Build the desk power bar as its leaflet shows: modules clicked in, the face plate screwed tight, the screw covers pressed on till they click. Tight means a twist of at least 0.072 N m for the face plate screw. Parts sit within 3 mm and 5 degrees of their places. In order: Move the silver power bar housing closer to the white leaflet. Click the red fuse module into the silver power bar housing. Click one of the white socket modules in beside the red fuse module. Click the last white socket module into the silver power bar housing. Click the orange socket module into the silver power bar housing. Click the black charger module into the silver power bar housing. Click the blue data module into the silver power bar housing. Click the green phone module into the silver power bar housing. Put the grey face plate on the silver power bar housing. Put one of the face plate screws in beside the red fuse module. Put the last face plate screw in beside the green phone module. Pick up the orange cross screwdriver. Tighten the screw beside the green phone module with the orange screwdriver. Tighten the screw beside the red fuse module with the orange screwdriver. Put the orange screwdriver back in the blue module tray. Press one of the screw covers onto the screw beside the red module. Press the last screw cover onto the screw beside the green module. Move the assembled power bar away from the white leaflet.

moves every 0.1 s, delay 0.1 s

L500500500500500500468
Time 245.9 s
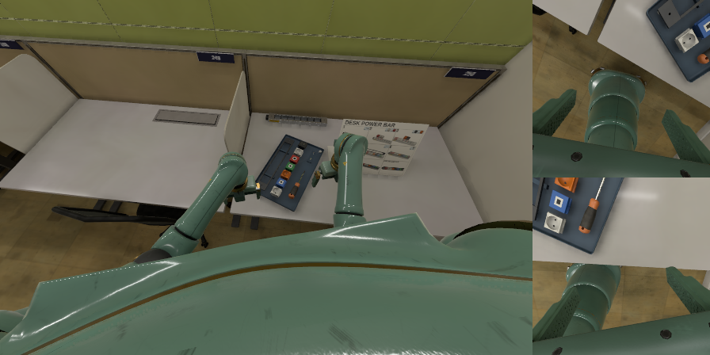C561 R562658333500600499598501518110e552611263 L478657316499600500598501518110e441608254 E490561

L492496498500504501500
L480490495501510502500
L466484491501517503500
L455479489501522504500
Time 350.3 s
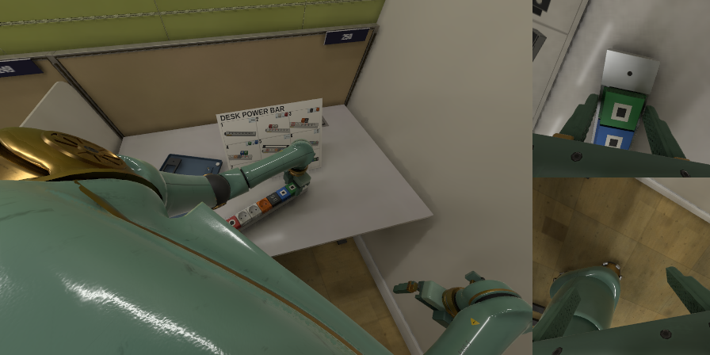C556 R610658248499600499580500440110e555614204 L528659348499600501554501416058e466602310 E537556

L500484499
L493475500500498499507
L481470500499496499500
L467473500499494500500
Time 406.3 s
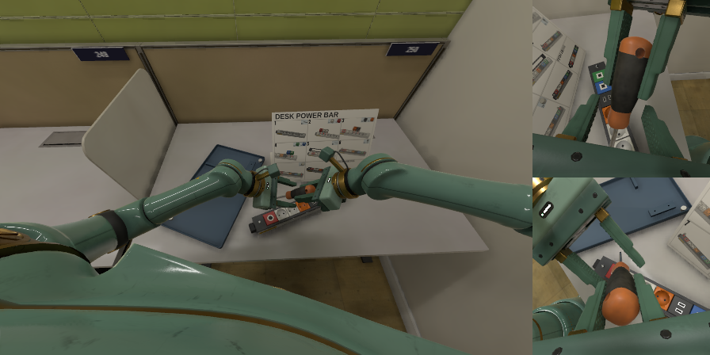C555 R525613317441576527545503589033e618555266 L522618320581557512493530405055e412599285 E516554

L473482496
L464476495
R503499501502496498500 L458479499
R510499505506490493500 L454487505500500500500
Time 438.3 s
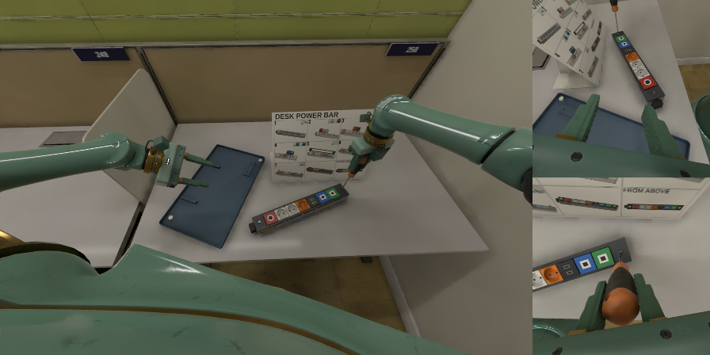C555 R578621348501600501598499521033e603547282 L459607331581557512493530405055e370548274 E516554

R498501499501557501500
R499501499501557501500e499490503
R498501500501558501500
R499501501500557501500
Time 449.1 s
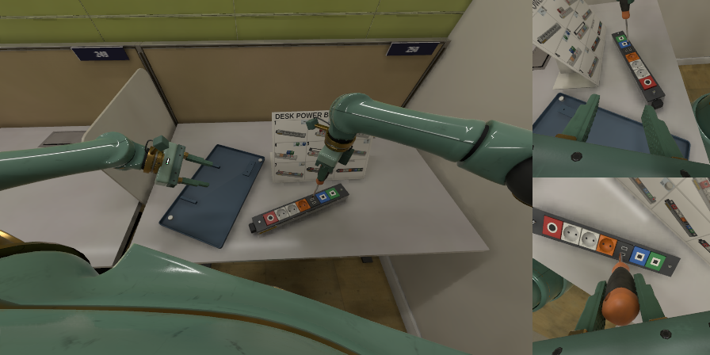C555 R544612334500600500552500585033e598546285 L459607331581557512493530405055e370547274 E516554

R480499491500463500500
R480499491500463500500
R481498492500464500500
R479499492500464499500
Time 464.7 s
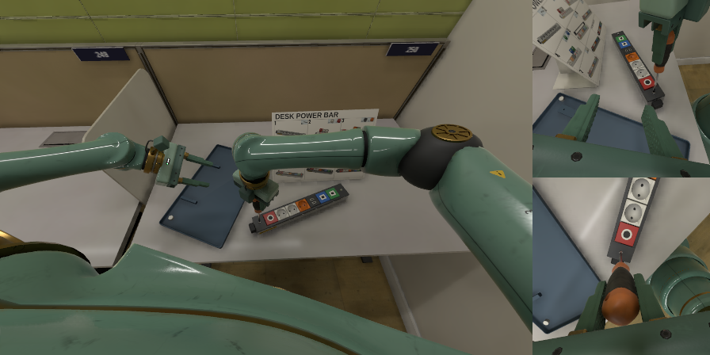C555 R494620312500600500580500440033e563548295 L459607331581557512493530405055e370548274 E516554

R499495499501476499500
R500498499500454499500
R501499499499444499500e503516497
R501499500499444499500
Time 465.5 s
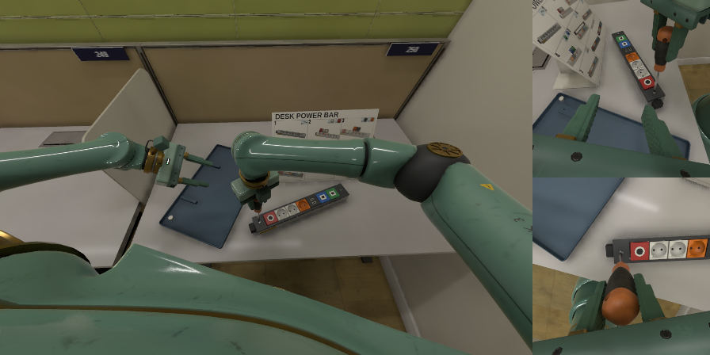C555 R495619312500600501577500563033e564555293 L459607331581557512493530405055e370548274 E516554

R501499500500443499500
R500499500500443499500e499514496
R501500501500443499500
R500500500500443499500
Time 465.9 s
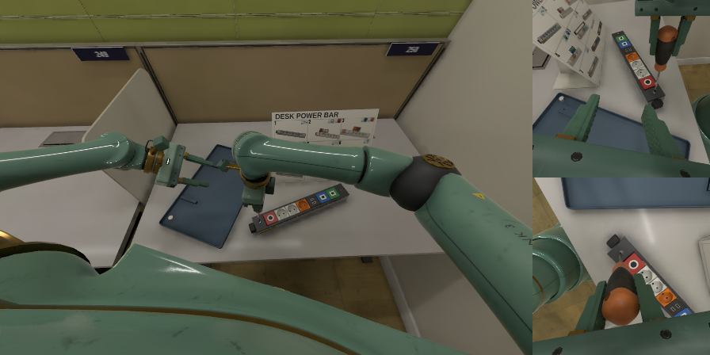C555 R495619312500600501502499600033e565560292 L459607331581557512493530405055e370548274 E516554

R500499500500443499500
R500500500500443499500
R499500500500443499500e497512495
R501499501500443500500
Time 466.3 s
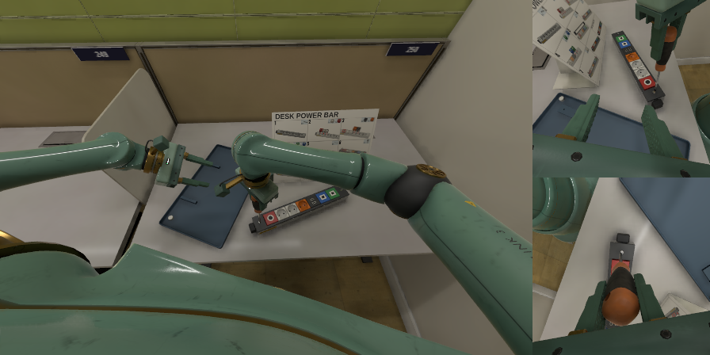C555 R495619312500600501425500567033e564564290 L459607331581557512493530405055e370547274 E516554

R500499502499443500500
R499500501499443499500
R498500500500443499500
R499500499500442500500e497513494
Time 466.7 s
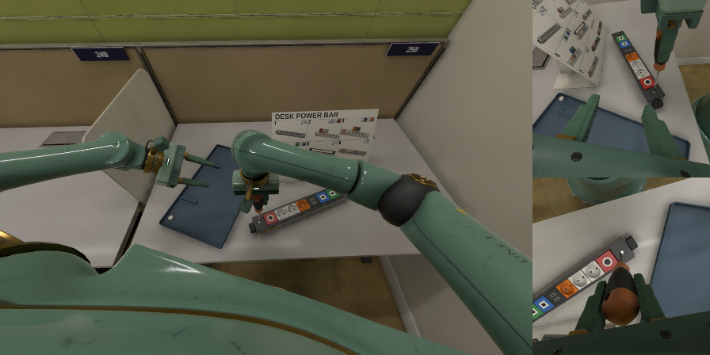C555 R495619313501600500401501487033e563569288 L459607331581557512493530405055e370548274 E516554

R500499499500443500500
R500499499500444500500
R498499499500443499500
R498500499500447499500
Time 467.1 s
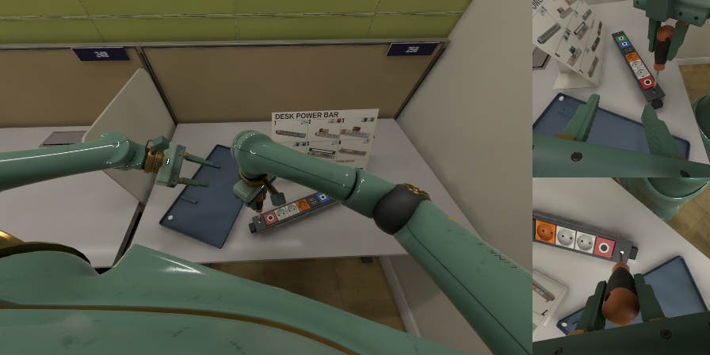C555 R494619313500600500446500416033e561573286 L459607331581557512493530405055e370548274 E516554

R500500499500466500500e497508496
hold
hold
R501499500500500500500
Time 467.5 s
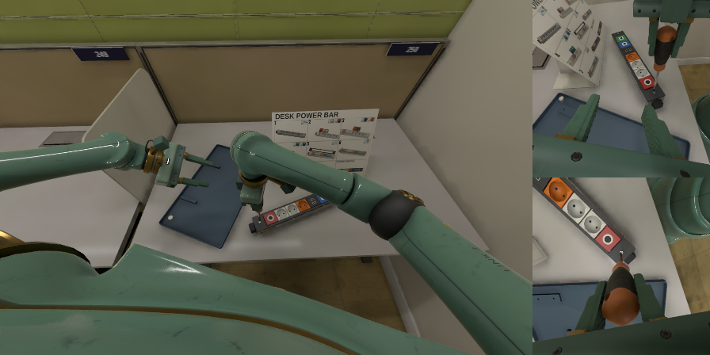C555 R494619313500600501483501401033e560576285 L459607331581557512493530405055e370548274 E516554

hold
R500500500500504500500
R500503500500524500500
R500505500500545500500
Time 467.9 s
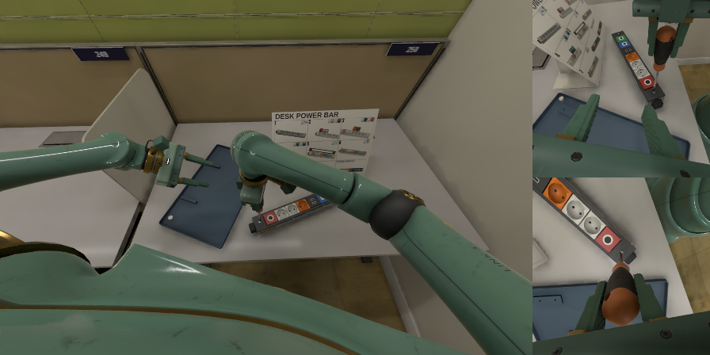C555 R494619313500600500476500403033e560576285 L459607331581557512493530405055e370548274 E516554

R500504499501555500500
R502503499501557500500e503495502
R502502500500557500500
R502502499500557500500
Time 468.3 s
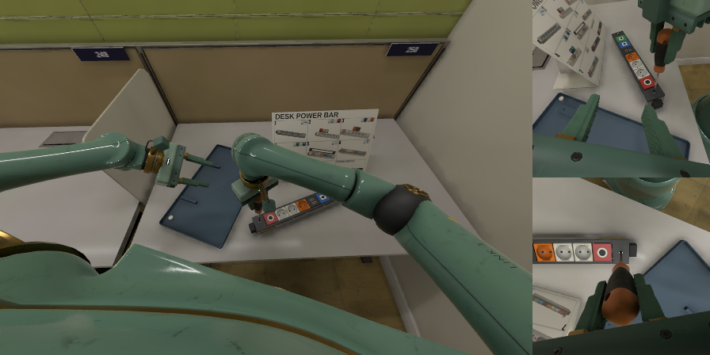C555 R494620313499600501413500450033e562573286 L459607331581557512493530405055e370548274 E516554

R502502498500558500500
R501502498500557500500e502494504
R501502499499557500500
R501502499499557500500
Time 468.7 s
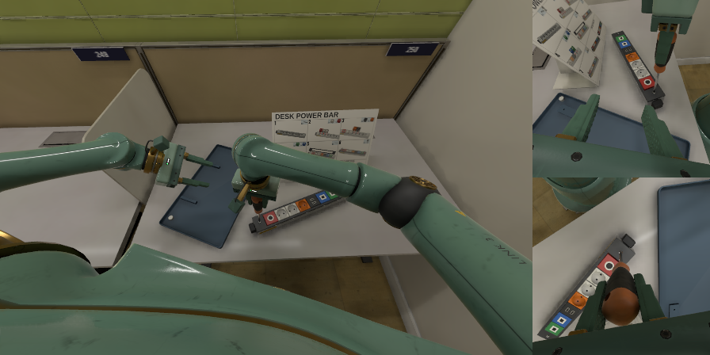C555 R494620313500600502406499534033e563569288 L459607331581557512493530405055e370548274 E516554

R502502499499557501500
R501502497500557501500e502494502
R499502497500557500500
R499502499499557500500
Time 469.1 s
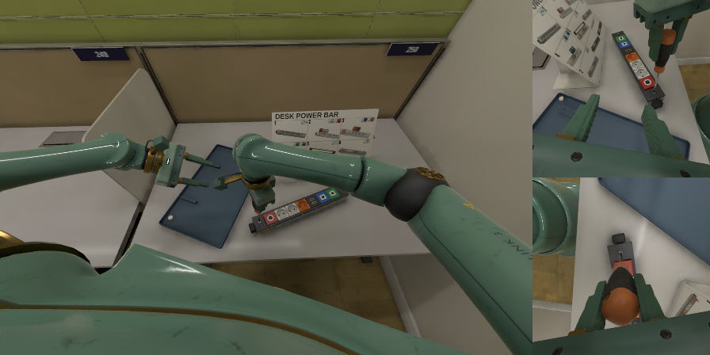C555 R495620312500600502465498594033e564566290 L459607331581557512493530405055e370548274 E516554

R500502499499557501500
R501502498500557502500
R499502498500557501500e501494502
R499502498500558501500
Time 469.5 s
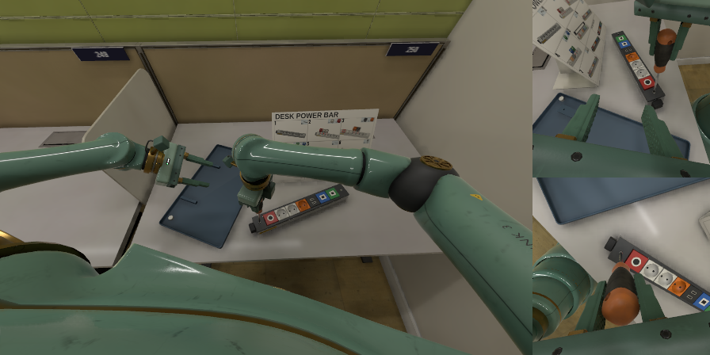C555 R495620312500600501548499588033e564561292 L459607331581557512493530405055e370548274 E516554

R499502499500557501500
R499502500500557501500
R499502500500557501500
R499502501500557501500e500494501
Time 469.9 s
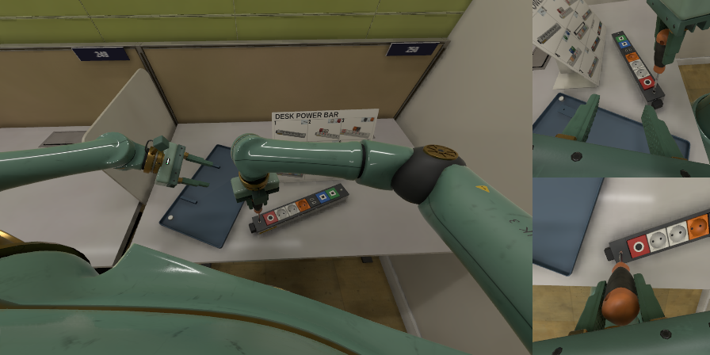C555 R494620312501600501598499520033e563556293 L459607331581557512493530405055e370547274 E516554

R499502499501557501500
R500501500501553501500
R501501499501533501500
R500501500500511500500
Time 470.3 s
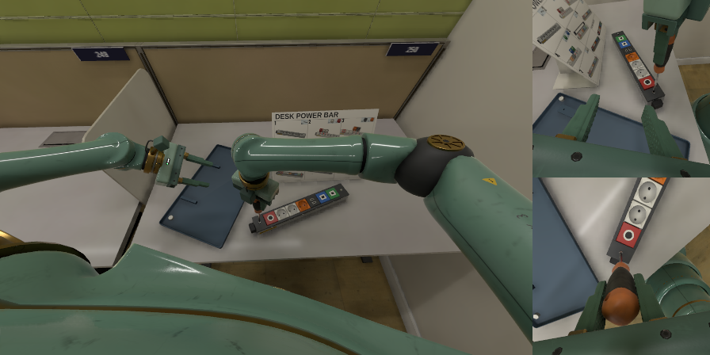C555 R494620312500600500583500444033e563552294 L459607331581557512493530405055e370548274 E516554

hold
hold
R500498500
R500495500500496500500
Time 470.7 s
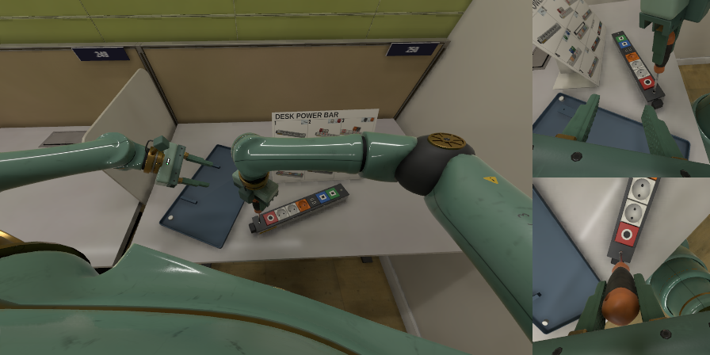C555 R494620312500600500581500441033e563551294 L459607331581557512493530405055e370548274 E516554

R501495500500476500500
R501497499500454500500
R500499498500444499500
R500500498500443499500
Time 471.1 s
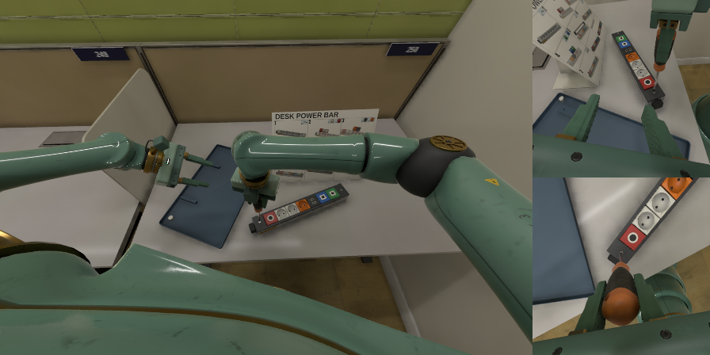C555 R494619312500600500599500483033e564552294 L459607331581557512493530405055e370548274 E516554

R500499498500443499500e501515496
R501500500499443499500
R501500500500443499500
R502500500500443500500
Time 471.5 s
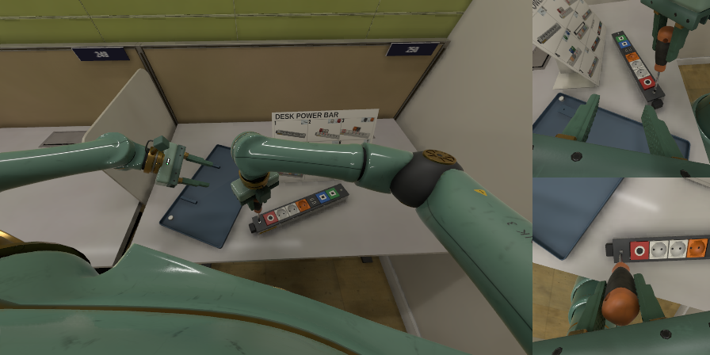C555 R494619312500600500577500564033e564558292 L459607331581557512493530405055e370548274 E516554

R501500499500443499500
R500499500500443499500
R500499500500443499500e498513496
R500499500500443499500
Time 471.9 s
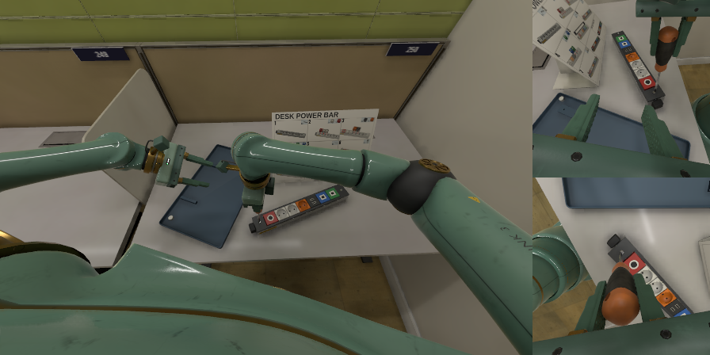C555 R495619312500600501501499600033e564562291 L459607331581557512493530405055e370548274 E516554

R500500500500443499500
R500500502499443499500
R499500502499443499500
R500500500500443500500e498512494
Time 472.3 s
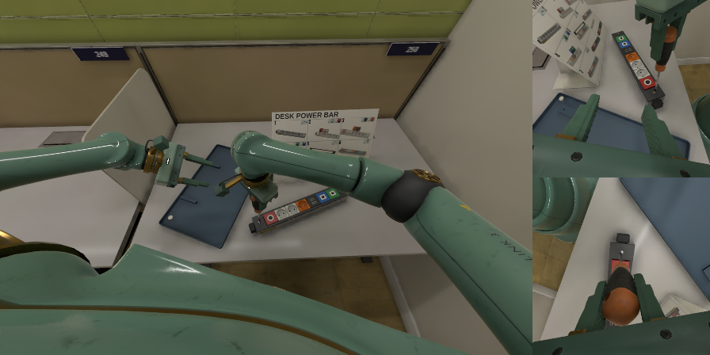C555 R495619313501600500425500566033e563566289 L459607331581557512493530405055e370547274 E516554

R500499500500443500500
R501499500500443500500
R499500500500443499500
R498500499500443499500e495511495
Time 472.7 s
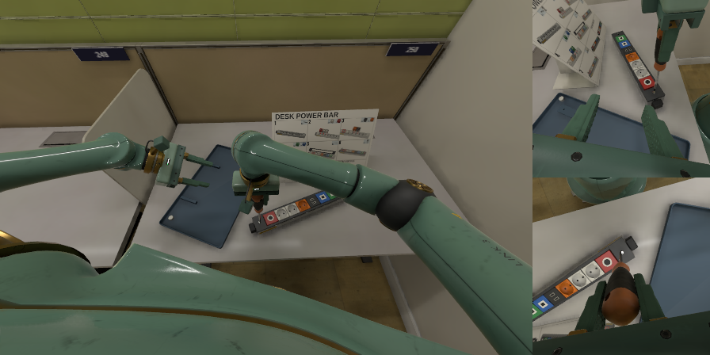C555 R495619313500600501401500486033e562571287 L459607331581557512493530405055e370548274 E516554

R500499499500443500500
R500499499500443500500
R500500499500443499500e495509495
R499500500499446499500
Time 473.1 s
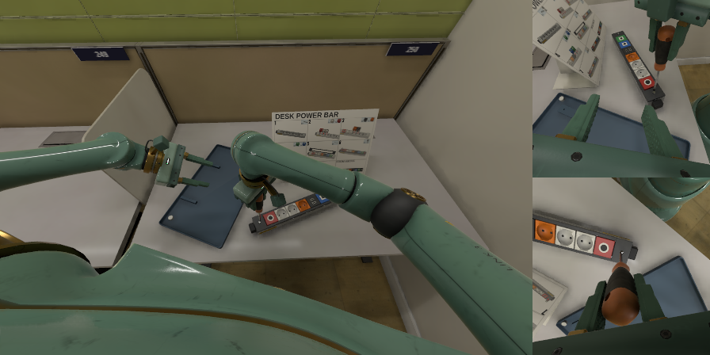C555 R494619313500600501446501416033e561575285 L459607331581557512493530405055e370547274 E516554

R499500499500466499500
hold
R500499500500498500500
hold
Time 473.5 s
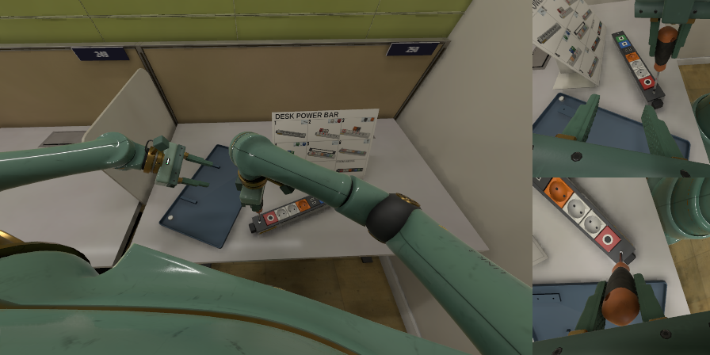C555 R494619312500600501484501401033e559577284 L459607331581557512493530405055e370547274 E516554

R500499500
R500500500500504500500
R501503500500524501500
R501506500500546501500e502500500
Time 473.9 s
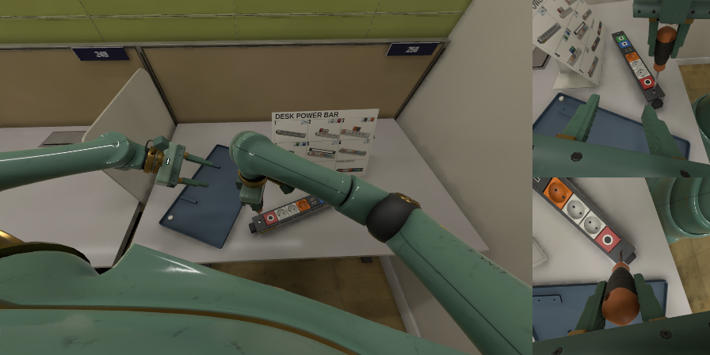C555 R494619313500600500477500403033e559577284 L459607331581557512493530405055e370547274 E516554

R500504499501555500500e502498501
R501502498501557500500e503494503
R501502500500557500500
R503502500499557501500
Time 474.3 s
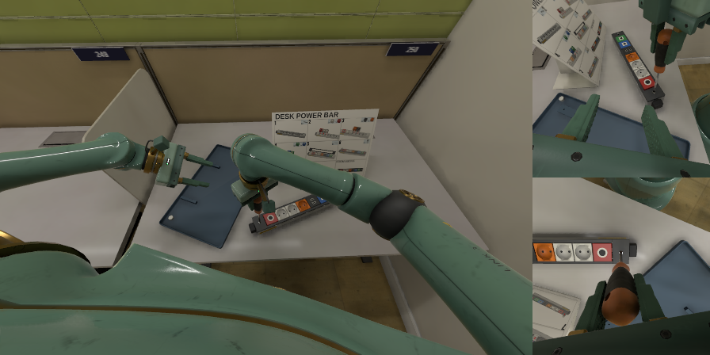C555 R494620313500600501413500450033e561576285 L459607331581557512493530405055e370548274 E516554

R501502499500557500500
R501502498500557500500e501494504
R501502499499557500500
R502502499499557501500
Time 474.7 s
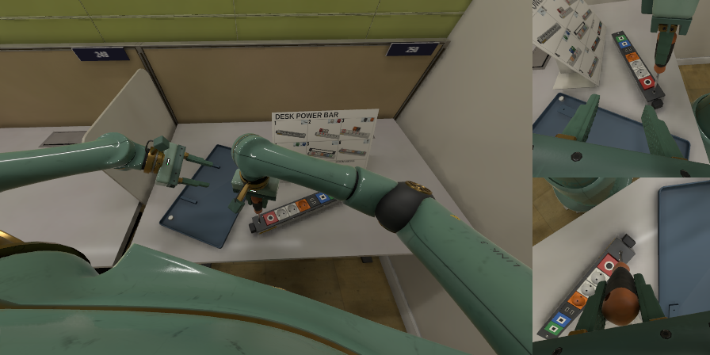C555 R495620313500600502406499533033e562572287 L459607331581557512493530405055e370548274 E516554

R501502498499557501500
R499502497500557500500e501494503
R499502498499557500500
R500502499499557501500
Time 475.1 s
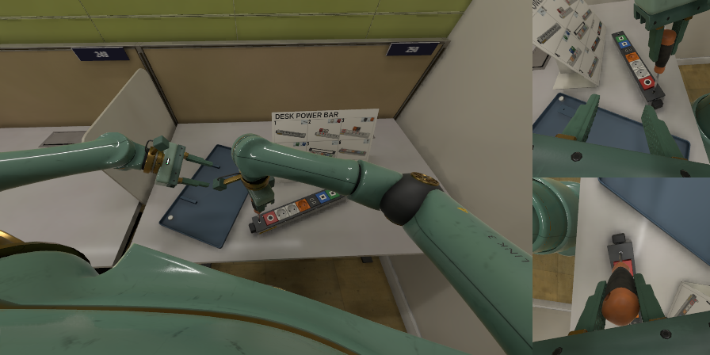C555 R494620312501600502464499593033e563568289 L459607331581557512493530405055e370547274 E516554

R500502497500558502500
R499502498500557501500e501494502
R499502499499557501500
R498502500499558501500
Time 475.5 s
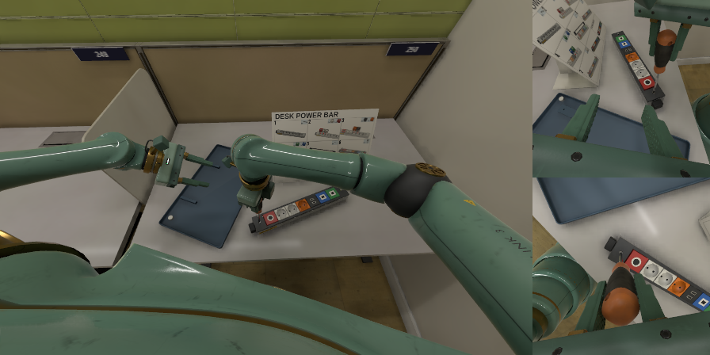C555 R494620312501600501548499588033e564564291 L459607331581557512493530405055e370547274 E516554

R500502499500557502500
R500502498501556502500e502494502
R498502498501557501500
R498502500500557501500
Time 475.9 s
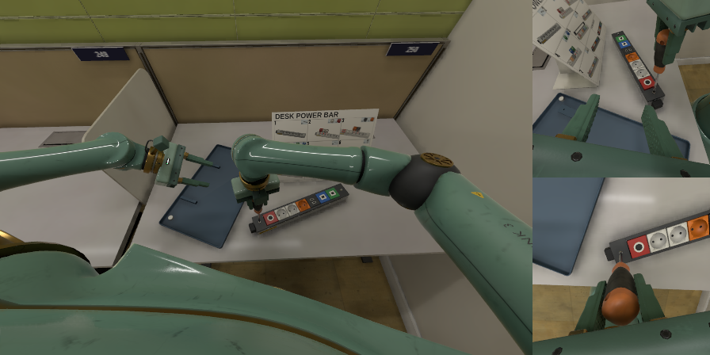C555 R494620312500600501598499521033e564559292 L459607331581557512493530405055e370548274 E516554

R498502501500557501500
R499502501500552501500e500494501
R500502499501532501500
R500502499501512501500
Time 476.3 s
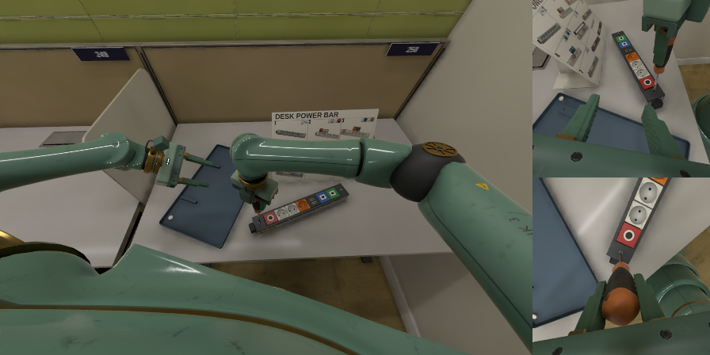C555 R494620312501600500584499446033e563555293 L459607331581557512493530405055e370548274 E516554

hold
hold
R500498500
R501494500500495501500
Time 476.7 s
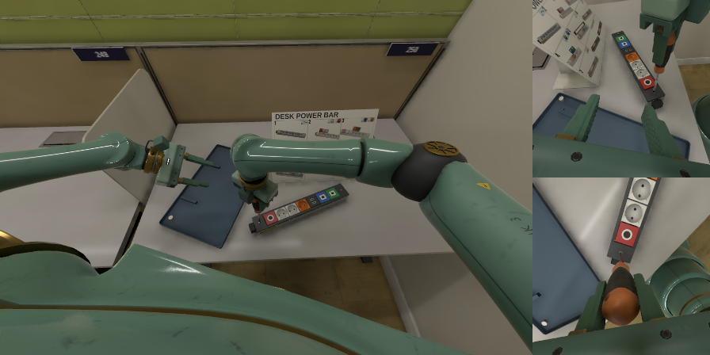C555 R494620312501600501581500441033e563555293 L459607331581557512493530405055e370548274 E516554

R500494499500475500500
R500497498500454499500
R500500498500445499500
R500500501499443499500e501514496
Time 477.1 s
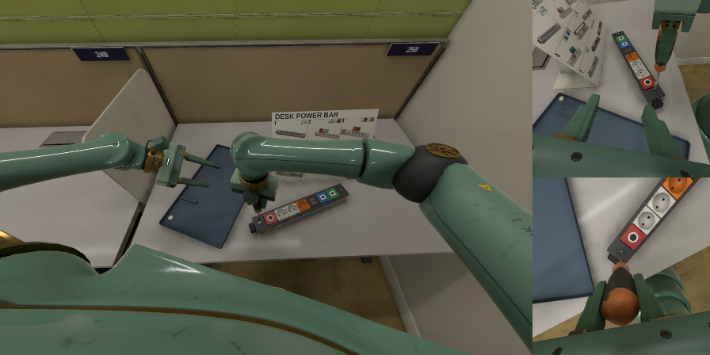C555 R494619312500600501599500484033e564555293 L459607331581557512493530405055e370548274 E516554

R501500501499443499500
R501499499500444499500
R500499499500443499500
R501500499500442499500
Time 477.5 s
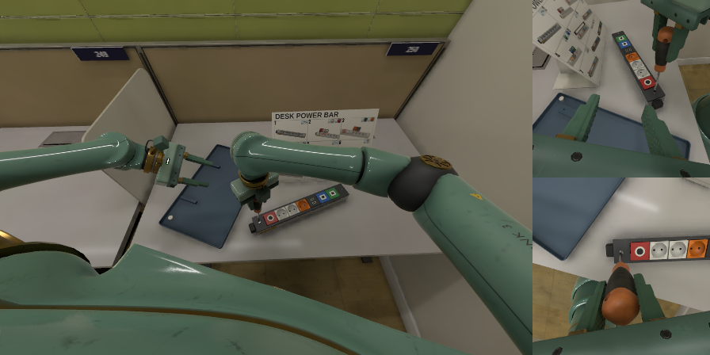C555 R494619312500600501577499564033e564560291 L459607331581557512493530405055e370547274 E516554

R502500499500443500500e500513495
R502500500500443500500
R500499501500443499500
R500499501500443499500e496511496
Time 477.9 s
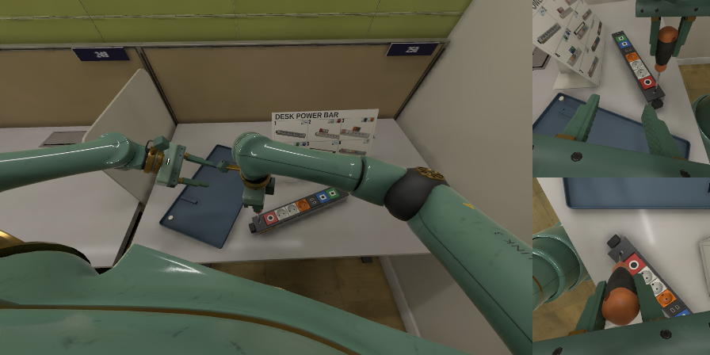C555 R495619312500600501500499600033e564565290 L459607331581557512493530405055e370548274 E516554

R500499500500443499500
R500500500500443499500
R500500500500443499500
R499500500500443499500e496511495
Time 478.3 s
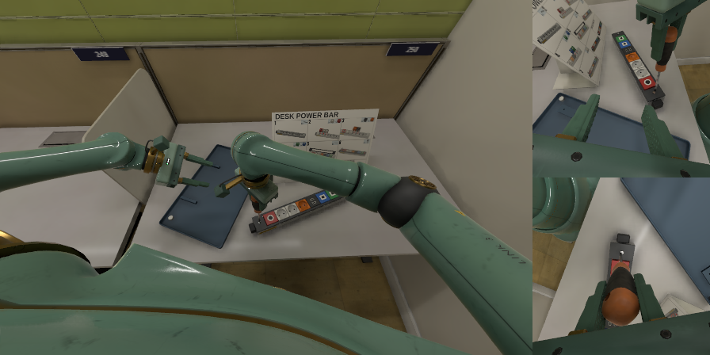C555 R495619312500600501424500565033e563569288 L459607331581557512493530405055e370548274 E516554

R500500501500443500500
R500499500500443500500
R499499499500443499500
R499499499500443499500e494509494
